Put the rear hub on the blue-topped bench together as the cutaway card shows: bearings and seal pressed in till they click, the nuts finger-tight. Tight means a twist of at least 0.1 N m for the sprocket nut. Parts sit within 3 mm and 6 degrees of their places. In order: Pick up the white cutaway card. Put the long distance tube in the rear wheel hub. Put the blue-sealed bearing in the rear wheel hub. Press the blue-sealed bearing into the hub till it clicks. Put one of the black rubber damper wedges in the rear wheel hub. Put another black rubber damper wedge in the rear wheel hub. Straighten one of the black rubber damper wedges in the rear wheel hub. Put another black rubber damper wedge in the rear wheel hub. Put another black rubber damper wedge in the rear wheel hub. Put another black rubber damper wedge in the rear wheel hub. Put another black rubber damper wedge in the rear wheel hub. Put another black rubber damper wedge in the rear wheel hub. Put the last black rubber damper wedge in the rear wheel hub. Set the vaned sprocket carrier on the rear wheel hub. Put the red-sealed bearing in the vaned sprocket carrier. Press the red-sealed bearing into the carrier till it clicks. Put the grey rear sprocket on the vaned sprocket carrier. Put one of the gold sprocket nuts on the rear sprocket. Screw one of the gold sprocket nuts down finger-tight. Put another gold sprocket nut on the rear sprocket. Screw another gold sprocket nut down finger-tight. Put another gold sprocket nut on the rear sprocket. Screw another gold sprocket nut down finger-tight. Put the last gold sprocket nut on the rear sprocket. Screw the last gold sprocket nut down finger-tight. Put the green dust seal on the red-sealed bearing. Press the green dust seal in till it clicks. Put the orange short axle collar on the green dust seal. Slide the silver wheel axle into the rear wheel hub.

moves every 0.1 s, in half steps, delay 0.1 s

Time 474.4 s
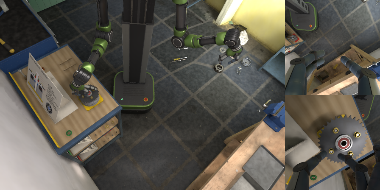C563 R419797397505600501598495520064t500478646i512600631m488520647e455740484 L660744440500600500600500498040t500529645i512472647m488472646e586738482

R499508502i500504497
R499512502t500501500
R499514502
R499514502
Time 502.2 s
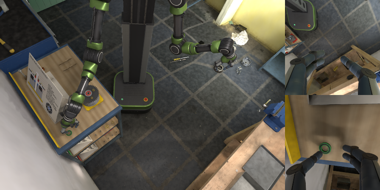C563 R404819341492599491565512575050t500466645i512534647m488533647e442741439 L660761440500600500600500498040t500529645i512472647m488472646e586756482

Ri500484497m500484497
Rt500480500i500483497m500483497
Ri500484496m500483496
Ri500486497m500486496
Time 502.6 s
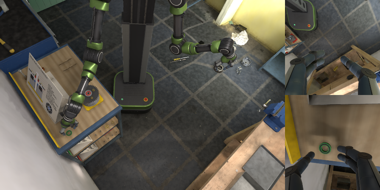C563 R404819341492599491565512575057t500444646i512518645m488518645e442741439 L660761440500600500600500498040t500529645i512472647m488472646e586756482

Ri500487497m500486496
Ri500487496m500487496
Ri500489497
Ri500493497m500494498
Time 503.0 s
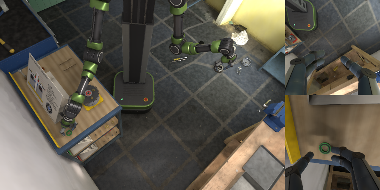C563 R404819341492599491565512575041t500442646i512501640m488500640e442741439 L660761440500600500600500498040t500529645i512472647m488472646e586756482

hold
hold
R498508501
R498520501
R498530501
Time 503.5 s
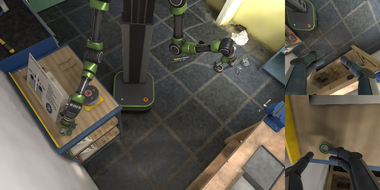C563 R404819341492599491565512575039t500442646i512498639m488498639e442740438 L660761440500600500600500498040t500529645i512472647m488472646e586756482

R498534501
R499530502499500502500
R499524502
R501516504
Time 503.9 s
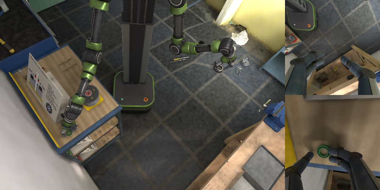C563 R403825340491599490565513575039t500442646i512498639m488498639e441738435 L660761440500600500600500498040t500529645i512472647m488472646e586756482

hold
hold
R499498502t500499500
hold
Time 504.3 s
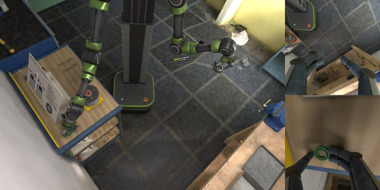C563 R403827340491599490565513575039t500441646i512498639m488497639e441737435 L660761440500600500600500498040t500529645i512472647m488472646e586756482

Rt500506500m500501500
Rt500509501
Rt500509501
Rt500509500
Rt500509500i500499500m500499500
Rt500509500i500498500
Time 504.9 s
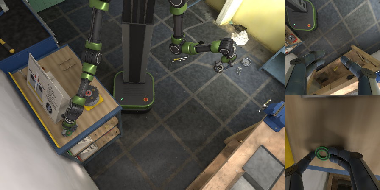C563 R403827340491599490565514575034t500448646i512498639m488499639e441737435 L660761440500600500600500498040t500529645i512472647m488472646e586756482

Rt500508501i500497500m500497499
Rm500496499
Ri500496499
Ri500497499m500496498
hold
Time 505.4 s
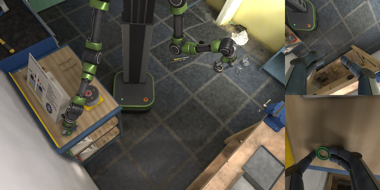C563 R403827340491599490565514575032t500449646i512498640m488498640e441737435 L660761440500600500600500498040t500529645i512472647m488472646e586756482

hold
R499484502501502498500
R501464504501504498500
R501430504500512500500
R505406511500520500500
R514388529500528500500
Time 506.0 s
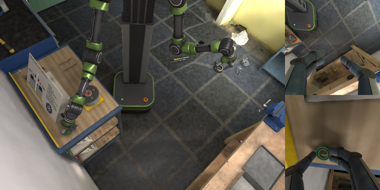C563 R403821341491599491567513573032t500450647i512499641m488499640e442740438 L660761440500600500600500498040t500529645i512472647m488472646e586756482

R525386551500534500500
R539402580500538500500
R549424600500542500500
R556454617502542499500
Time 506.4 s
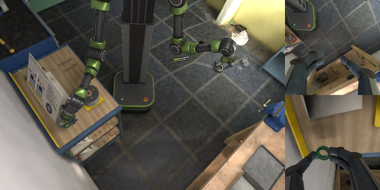C563 R407802348489599492580514559032t500450647i512499641m488499640e447746447 L660761440500600500600500498040t500529645i512472647m488472646e586756482

R560474624502544499500
R562490630502544499500
R562496630502544499500
R562498630502542499500
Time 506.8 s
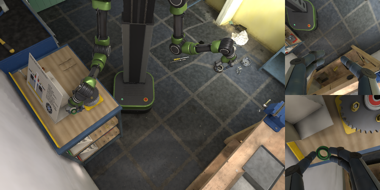C563 R419796372488599495594513533032t500450647i512499641m488499640e454755468 L660761440500600500600500498040t500529645i512472647m488472646e586756482

R560500626502540499500
R556500617502536499500
R548502603504530499500
R534506578504522499500
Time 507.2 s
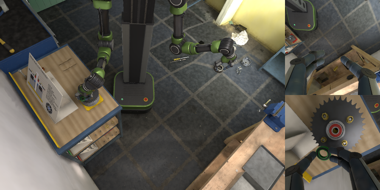C563 R429795391487599497598513512032t500450647i512499641m488499640e457758480 L660761440500600500600500498040t500529645i512472647m488472646e586756482

R522510550502514499500
R511510526
hold
hold
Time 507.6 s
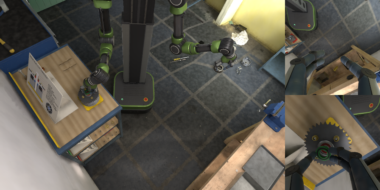C563 R434797402487599499599513502032t500450647i512499641m488499640e457758488 L660761440500600500600500498040t500529645i512472647m488472646e586756482

R499500502502500499500
hold
hold
hold
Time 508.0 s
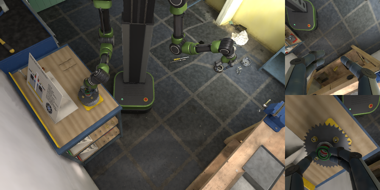C563 R434797402487599500599513502032t500450647i512499641m488499640e457758488 L660761440500600500600500498040t500529645i512472647m488472646e586756482

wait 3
R498510501502500501500
R496520499505500503500
R496526499507500502500
R498522501
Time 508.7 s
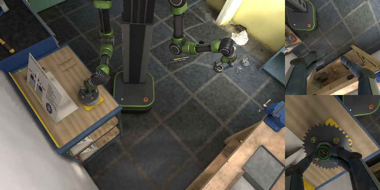C563 R433800402486599503599514502032t500450647i512499641m488499640e457758487 L660761440500600500600500498040t500529645i512472647m488472646e586756482

hold
R499506502
Rm500498499
hold
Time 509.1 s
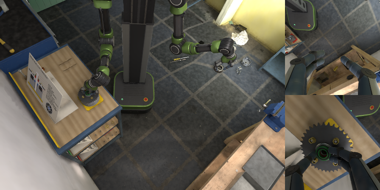C563 R434801402486599503599514502032t500449647i512498640m488498639e457758486 L660761440500600500600500498040t500529645i512472647m488472646e586756482

Ri500498499
Rt500495500i500499500m500499500
R499502502500500500500i500500501m500499500
Rt500494500m500500501
hold
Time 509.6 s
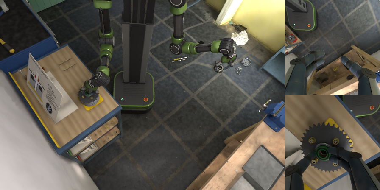C563 R434801402486599504599514502035t500446647i512498640m488498639e457758486 L660761440500600500600500498040t500529645i512472647m488472646e586756482

Rt500501500i500501500
Rm500501500
hold
hold
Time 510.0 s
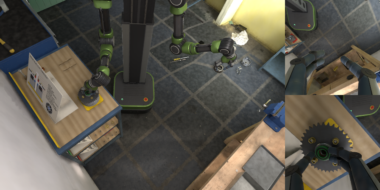C563 R434801402486599504599514502035t500445647i512498640m488498639e457758486 L660761440500600500600500498040t500529645i512472647m488472646e586756482

R497502503
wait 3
R501500502
R502498501
R502490501
R502480501
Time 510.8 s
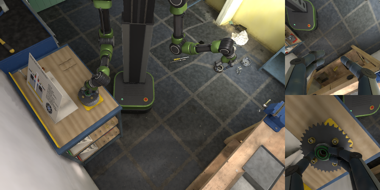C563 R434801402486599504599514502035t500446647i512498640m488498639e457758486 L660761440500600500600500498040t500529645i512472647m488472646e586756482

R497472503t500499500
R492472502t500498499
R492480502t500497499
Rt500497499
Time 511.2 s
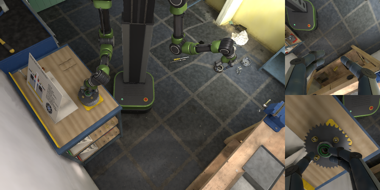C563 R434796402486599503599514502037t500444646i512498640m488498639e457758486 L660761440500600500600500498040t500529645i512472647m488472646e586756482

hold
R499498502
Rt500499500
R494498502499500498500t500504500i500516507m500516508
R472498504495500491500t500512500
R451498503493500481500
